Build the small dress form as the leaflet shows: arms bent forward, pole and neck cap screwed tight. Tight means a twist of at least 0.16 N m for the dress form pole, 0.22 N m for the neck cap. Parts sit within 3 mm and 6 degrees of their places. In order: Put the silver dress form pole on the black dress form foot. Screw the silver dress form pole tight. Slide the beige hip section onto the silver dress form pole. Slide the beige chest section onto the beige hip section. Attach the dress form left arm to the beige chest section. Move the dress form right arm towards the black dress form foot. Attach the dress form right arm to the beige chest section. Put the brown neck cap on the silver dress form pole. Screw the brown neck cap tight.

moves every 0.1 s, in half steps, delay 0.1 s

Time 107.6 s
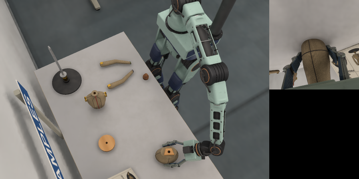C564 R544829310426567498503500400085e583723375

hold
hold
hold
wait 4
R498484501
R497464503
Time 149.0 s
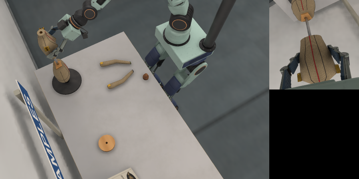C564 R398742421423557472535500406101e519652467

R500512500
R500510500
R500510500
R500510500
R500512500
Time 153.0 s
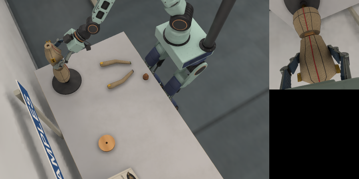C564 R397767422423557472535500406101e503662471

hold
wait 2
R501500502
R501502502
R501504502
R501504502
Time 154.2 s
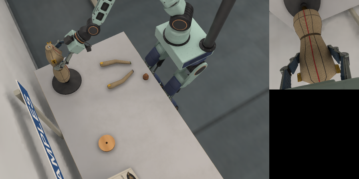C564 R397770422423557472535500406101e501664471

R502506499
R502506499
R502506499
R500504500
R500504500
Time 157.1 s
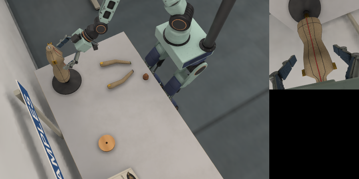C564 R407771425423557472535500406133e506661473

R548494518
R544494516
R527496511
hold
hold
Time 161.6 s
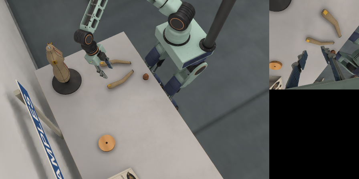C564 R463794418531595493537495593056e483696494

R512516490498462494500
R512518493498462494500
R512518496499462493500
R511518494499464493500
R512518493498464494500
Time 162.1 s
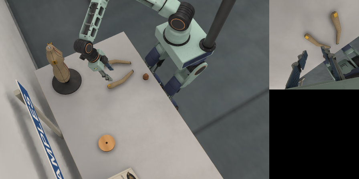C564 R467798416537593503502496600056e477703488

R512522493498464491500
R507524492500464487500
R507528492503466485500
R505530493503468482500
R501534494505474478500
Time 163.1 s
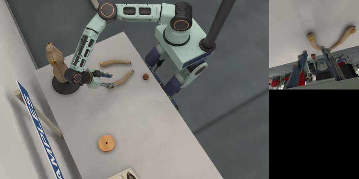C564 R467815413562572531454500589056e468731460

R489526496512500480500
R493518498507500487500
R497508497505500493500
hold
R500500500
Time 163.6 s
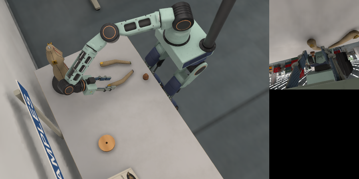C564 R465821412574557537455500589056e470746443

hold
R500502500498500501491
R499504498
R497506500500500500500
R497508500e502500483
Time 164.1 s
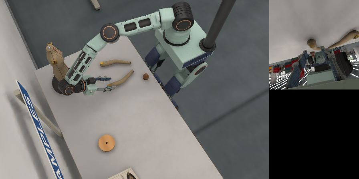C564 R465821412573557537455500589050e470746444

R496510498
R493508498
R496510498502500499500
R499510498e505506481
R499512498e505502483
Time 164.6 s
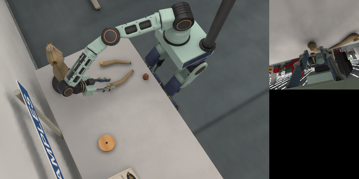C564 R464823412574556537455500589047e471747440

R496510498e505502483
R497512497
R499512498
R497510500500498500500e505510481
R496510498e508506478
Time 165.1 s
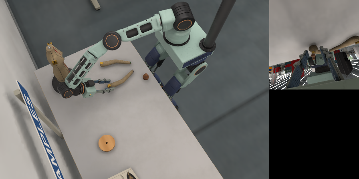C564 R463826411574556537455500589047e473749436

R497508497e505508481
R499504498500500500500e502504490
R500502500
hold
hold
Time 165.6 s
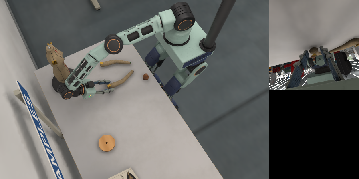C564 R463828411574556538454500589047e474750432

R500500500500500500476
hold
hold
hold
hold
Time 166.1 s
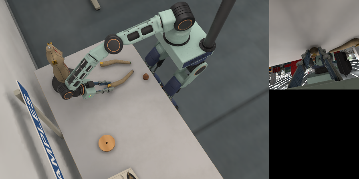C564 R463828411574556538454500589033e474750432

hold
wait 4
R504486502
R511470504500500503500
R518450506497500505500
R523436507495502507500
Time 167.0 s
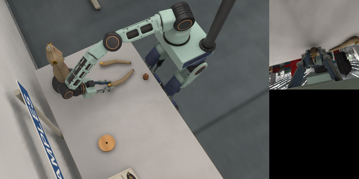C564 R464825411573557538454499589032e472745435

R522428508494506515500
R517426512494510521500
R511428514490512523500
R504434515492512525500
R500440513493514526500e523408566
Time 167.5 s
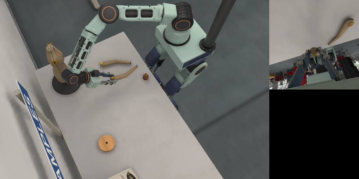C564 R469807414565570531459498591032e470716454

R499446511493514526500
R497452513492512525500
R496452511492512525500
R494452512493512526500
R493450511493512526500
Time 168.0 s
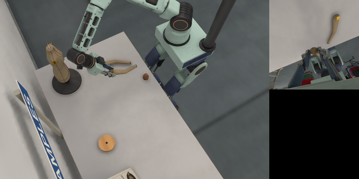C564 R468793418547586519471495595032e478692469

R490452510495514525500
R487452513495516525500
R482454512496516524500
R479456515496516524500
R473458517499516524500
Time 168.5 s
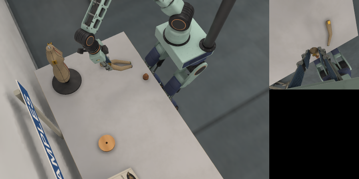C564 R465780421526596509485495599032e493673478

R469460522500518523500
R466462522502520522500
R465466523504522520500
R460468524505522522500
R459470526506522521500
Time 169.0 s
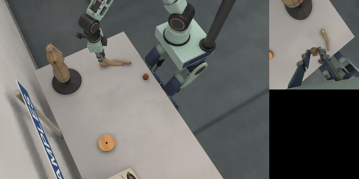C564 R457769426507600506504493600032e507661479

R456472528505524519500
R453474528507524518500
R450476527508526517500
R452476523508526517500
R450476525508526517500
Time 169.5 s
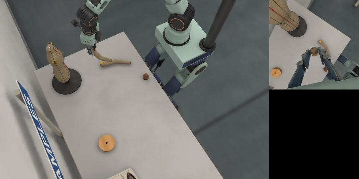C564 R445762434492599512528491596032e513657476

R450476527508524517500
R450476527507526515500e489504493
R450476527509526514500
R447478530509526514500
R446480528510526515500
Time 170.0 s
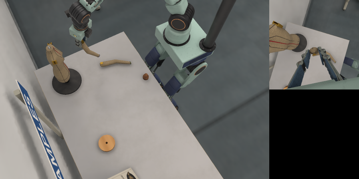C564 R431756441482596522552490585032e511657473

R446482526510526515500
R446484523509526514500
R446482523509526514500
R445482521508526517500
R445482518508526517500
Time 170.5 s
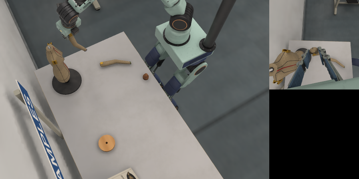C564 R417751448478591535572491569032e504661468

R447484517510526515500
R446484516509526514500
R445484508509526514500
R447488492511524514500
R448498470511522514500
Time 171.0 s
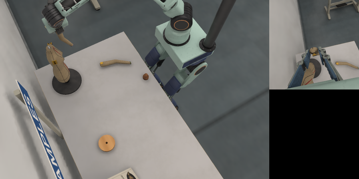C564 R402746452477585547588497548032e494670461

R457508450510516510500
R471512441508512507500
R481512448
R488508463503504503500
R495504484
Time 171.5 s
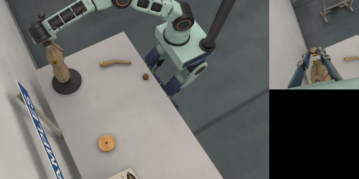C564 R392747440479579557594501535032e483685444

R498502494
hold
hold
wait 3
R502500499
R503502497
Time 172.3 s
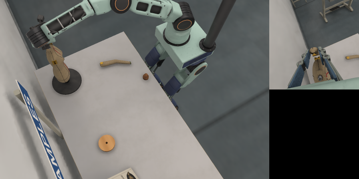C564 R391748438479579557594501534032e482688442

R503504497
R503504497
R506504498
R506506498
R504504499
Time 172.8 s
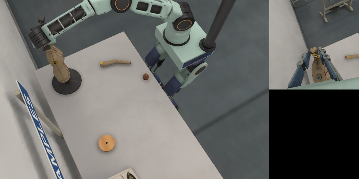C564 R392749437478579557594501534032e483687442

R503502497
hold
hold
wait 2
R498502501
R498504501
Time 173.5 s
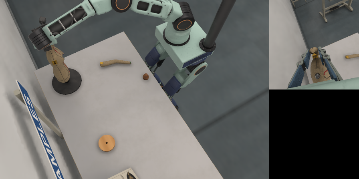C564 R393750437479579557594501534032e483687442

R498504501
R500504500
R502506499
hold
hold
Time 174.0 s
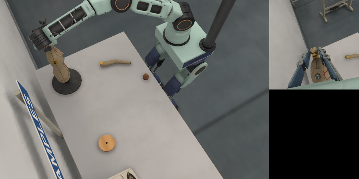C564 R393751437479579557594501534032e483687442

R499500498
hold
hold
hold
hold
R503502500e498502507
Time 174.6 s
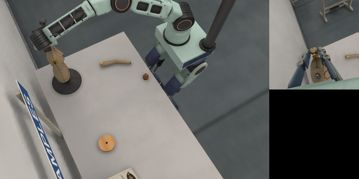C564 R393751437479579557594501534032e483687442

R503504500
R501504502
R500502500
R500504500
hold
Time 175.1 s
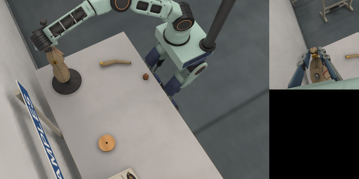C564 R393752437479579557594501534032e482687443

R500504500
hold
R500500500
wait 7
R499500498
hold
R500502500
R500504500
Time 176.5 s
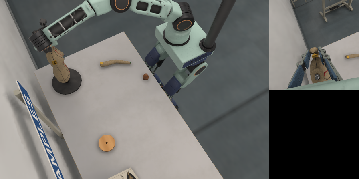C564 R393752437479579557594501534032e482688443

hold
R497502500
hold
R500502500
hold
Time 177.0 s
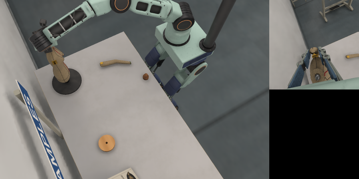C564 R393753437479579557594501534032e482688443

R500502500
R500502500
R500502500
R500502500
R500502500
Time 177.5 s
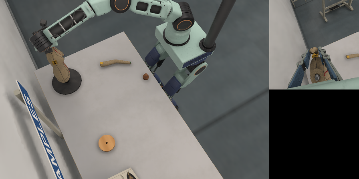C564 R393753437479579557594501534032e482688443

R500504500
R500502500
hold
R500500500
hold
R502502499
hold
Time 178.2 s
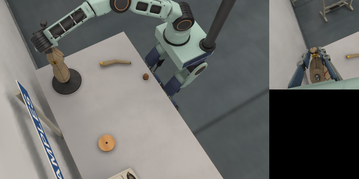C564 R393754437479579557594501534032e482688443

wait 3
R498502501
hold
R499502498
R500502497
hold
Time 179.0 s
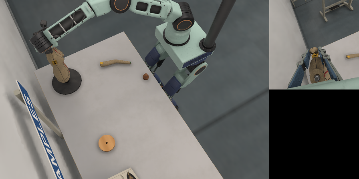C564 R393755437479579557594501534032e482689443

R500504500
R500504500
R500504500
R500504500
R500504500
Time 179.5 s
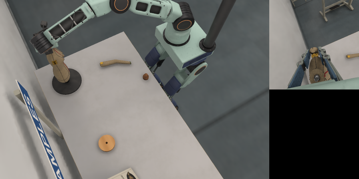C564 R393755436478579557594501534032e482689443

R501504502
hold
R500504500
R500506500
hold
R500500500
hold
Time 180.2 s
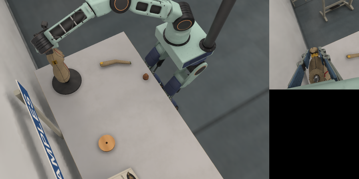C564 R393756437478579557594502534032e482689443

hold
hold
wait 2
R500500500500500500523
hold
hold
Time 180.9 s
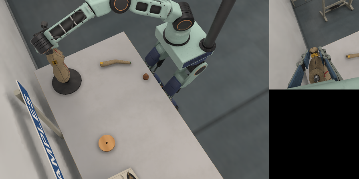C564 R393756437479579557594501534038e482689443

hold
hold
hold
R498480504
R498460510
R496450514
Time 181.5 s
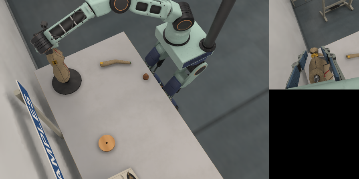C564 R393755437479579557594501534055e482689443

R494452515
R491456515
R491458515
R495474509
hold
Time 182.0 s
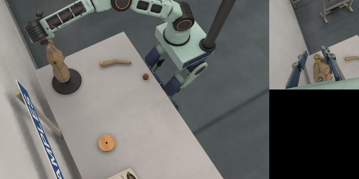C564 R391742441479579557594501534055e483687443

hold
hold
hold
R511502504499496498500
R526506510493490495500
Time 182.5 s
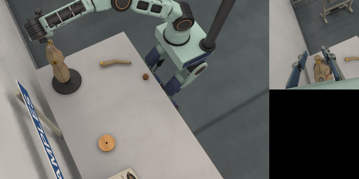C564 R391741441479579557594501534055e483687443

R541508516489484493500
R552512520486478489500
R563516521483474485500
R569518521480472485500e559438576
R572518519480472485500e559446570
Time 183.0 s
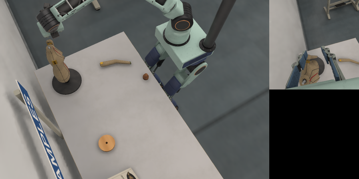C564 R402744445476586546587498549055e494670458

R569518519482472484500e558456559
R565520517483472485500e554464551
R564524518485470484500
R561530518485470484500
R558534515487470484500
